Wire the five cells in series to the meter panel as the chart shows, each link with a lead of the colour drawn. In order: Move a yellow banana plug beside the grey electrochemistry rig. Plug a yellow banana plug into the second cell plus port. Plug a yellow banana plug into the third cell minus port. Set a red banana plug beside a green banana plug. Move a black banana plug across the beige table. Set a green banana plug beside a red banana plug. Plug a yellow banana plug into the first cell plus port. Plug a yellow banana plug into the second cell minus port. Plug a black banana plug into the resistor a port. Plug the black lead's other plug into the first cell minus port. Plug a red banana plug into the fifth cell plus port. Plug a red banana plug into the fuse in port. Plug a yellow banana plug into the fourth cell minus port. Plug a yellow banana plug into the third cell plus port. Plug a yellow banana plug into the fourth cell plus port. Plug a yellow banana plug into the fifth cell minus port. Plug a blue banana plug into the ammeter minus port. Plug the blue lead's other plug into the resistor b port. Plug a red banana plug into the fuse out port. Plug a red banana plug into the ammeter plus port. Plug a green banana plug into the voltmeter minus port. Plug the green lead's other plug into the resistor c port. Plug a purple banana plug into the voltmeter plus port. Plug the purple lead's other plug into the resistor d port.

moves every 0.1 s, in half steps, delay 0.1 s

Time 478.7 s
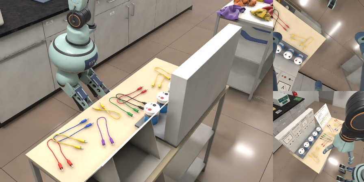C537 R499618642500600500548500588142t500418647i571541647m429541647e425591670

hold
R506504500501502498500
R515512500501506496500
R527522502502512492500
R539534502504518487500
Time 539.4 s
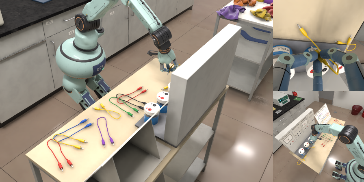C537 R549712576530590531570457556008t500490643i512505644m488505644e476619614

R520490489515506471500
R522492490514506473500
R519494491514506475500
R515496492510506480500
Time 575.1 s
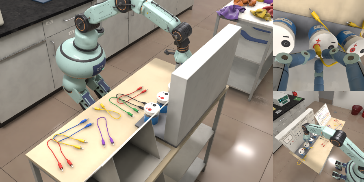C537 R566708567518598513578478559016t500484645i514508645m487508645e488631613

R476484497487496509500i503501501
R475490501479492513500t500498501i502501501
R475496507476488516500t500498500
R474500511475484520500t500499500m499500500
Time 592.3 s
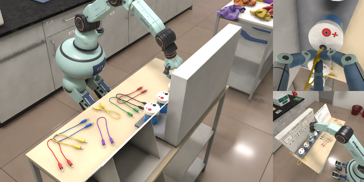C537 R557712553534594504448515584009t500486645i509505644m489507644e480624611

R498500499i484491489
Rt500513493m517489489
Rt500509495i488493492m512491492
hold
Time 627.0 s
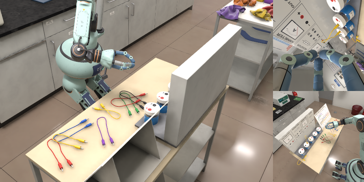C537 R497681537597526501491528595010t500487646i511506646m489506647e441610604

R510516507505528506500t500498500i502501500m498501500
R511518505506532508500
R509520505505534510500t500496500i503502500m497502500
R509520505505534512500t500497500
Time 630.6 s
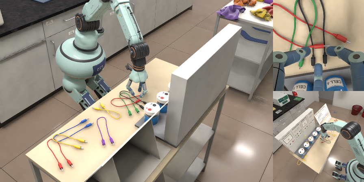C537 R505731545499600500598501519036t500474646i523513646m477513647e469619607

hold
hold
hold
R500512500498492499500
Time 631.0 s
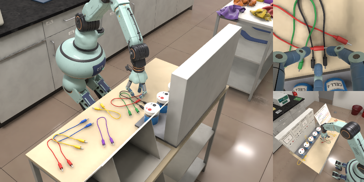C537 R505731545500600501598500519036t500474646i523513646m477513647e469619607

R500526500498488499500
R499530502500492500500
R499526502500496500500
R500522500
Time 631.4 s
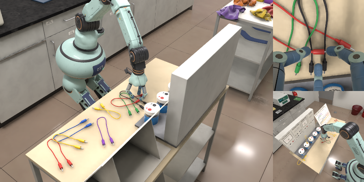C537 R505737546500600500597500525036t500474646i523513646m477513647e470621605

R500520500
R500516500
R500512500
R500510500
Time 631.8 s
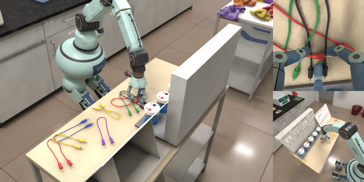C537 R505741546500600500597500525036t500474646i523513646m477513647e471623604

hold
R500504500
hold
hold
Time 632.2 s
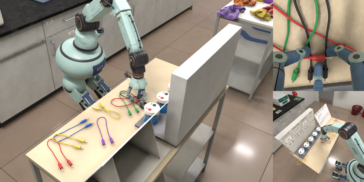C537 R505742546500600500597500525036t500474646i523513646m477513647e471624604

hold
Rt500505500i496498500m505498500
hold
Ri496498500m505498500
Rt500505500i496498500m505497500
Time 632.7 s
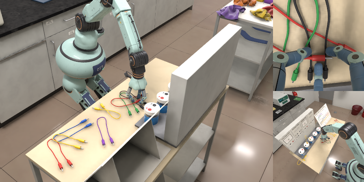C537 R505742546500600500597500525028t500478647i520511646m481511647e471624604

Rt500505500i496498500m505497500
Rt500505500i496498500
Rt500505500i496498500m505497500
Rt500505500i496497500m505497500
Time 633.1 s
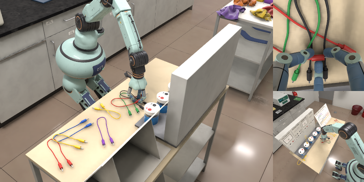C537 R505742546500600500597500525019t500483647i516509647m485509647e471624604

Rt500506500i495497500m500499500
Rt500504498i496497498m505497497
Rt500509495i488494494m512493493
Rt500513493i483491490m518489490
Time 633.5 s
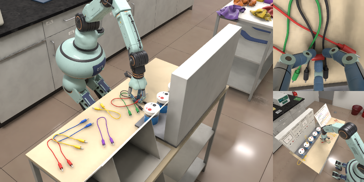C537 R505741546500600500597500525014t500487647i514508647m486508647e471624604

Rt500510496i486493493m515491493
Rt500505498i490496495m513493494
Rt500502499i494499498m511495495
Rt500503499i493499497m512494494
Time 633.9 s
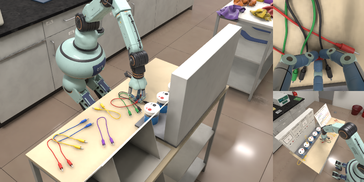C537 R505741546500600500597500525008t500491645i511504645m486507648e471623604

Rt500504498i492498496m513493493
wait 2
Ri491498496m514493493
Rt500505497i490497495m515492492
hold
Rt500507497i488496494m517491491
Rt500505498i491497496m513493494
R498504499t500502500i497499499m504498499
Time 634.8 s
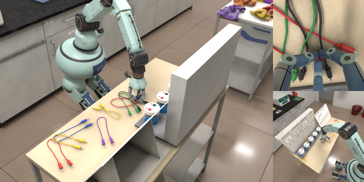C537 R505741546500600500597500525007t500491645i511503645m487507648e471623604

R498506499t500498500i501501500m499501500
R500508500t500497500i503502500m497501500
R500510500t500497500m498501499
hold
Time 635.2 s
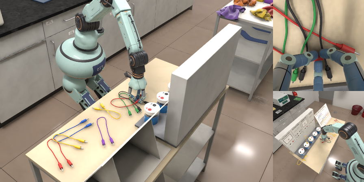C537 R505742546500600500597500525012t500490644i513504645m484509648e471624604

R500508500i500501501m501499500
hold
Rt500498501i500503501m503499499
R500508500t500502500i496501499m508496497
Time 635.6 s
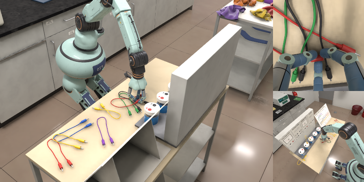C537 R505742546500600500597500525013t500488645i513504645m484508647e471624604

Rt500505498i491498496m512494494
Rt500506497i490498496m512493494
Rt500506497m512493494
hold
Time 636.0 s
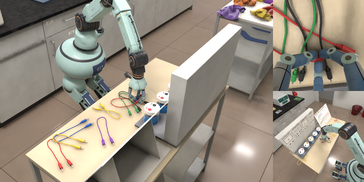C537 R505742546500600500597500525009t500490645i511503644m485508647e471624604

hold
hold
hold
R499496502500502500500
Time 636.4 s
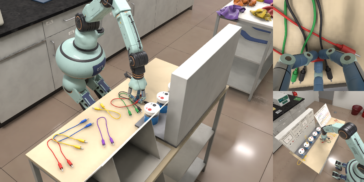C537 R505742546500600499597500525009t500490644i510502644m486508647e471624604

R499486502500506500500
R501480498500514500500
R498478493500520500500
R496480484500526500500
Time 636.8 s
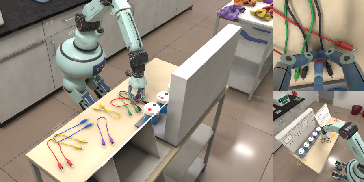C537 R505739545500600499599500516008t500490644i509502643m485509647e470622605

R496484478500530500500
R495488475502532501500
R494488473500532500500
R492492470500532500500
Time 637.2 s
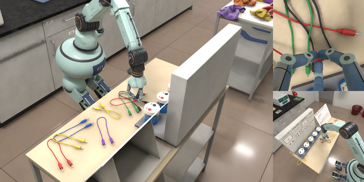C537 R504735540500600500600500492008t500490644i509502643m485509647e469623603

R491494468500532500500
R490498470500534500500
R492498472500532500500
R495500475500532500500
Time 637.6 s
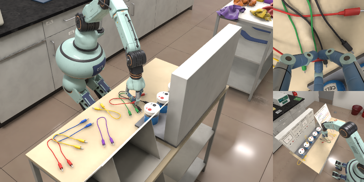C537 R502735534500600500595500468008t500491644i509502643m486509647e468626599

R494502477498532499500
R492502477498532499500
R493500475500532500500
R493502475500534500500
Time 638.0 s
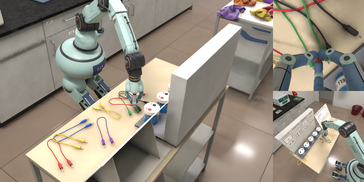C537 R500735529500600500584500446008t500491644i509502643m486509647e468629597

R493502475500534500500
R491502476500532500500
R491502476500532500500
R491502476498532499500
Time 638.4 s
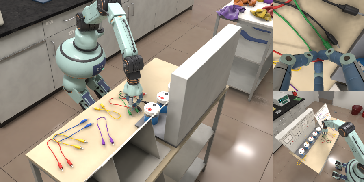C537 R498735523500600500568500427008t500491644i509502643m486509647e467632593

R491504476498532499500
R489502474500532500500
R490502472500532500500
R491504474500532500500
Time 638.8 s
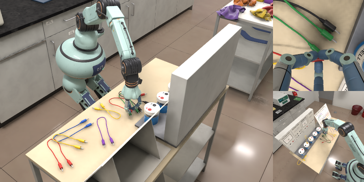C537 R496736518500600500549500413008t500491644i509502643m486509647e466636590

R492504477500532500500
R490508478500532500500
R488514478500532500500
R488516478498530499500
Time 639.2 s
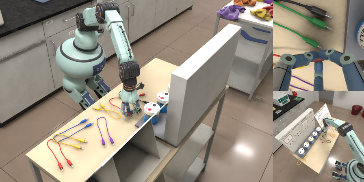C537 R494738513500600500526500403008t500491644i509502643m486509647e465640587

R490514478498526499500
R493510483500520500500
R495508490500514500500
R497502495
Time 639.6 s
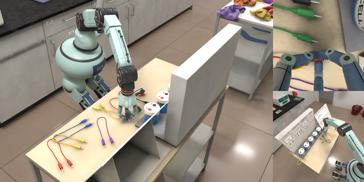C537 R492740509500600500511500401008t500491644i509502643m486509647e464644584

hold
R498500499500500500500
hold
hold
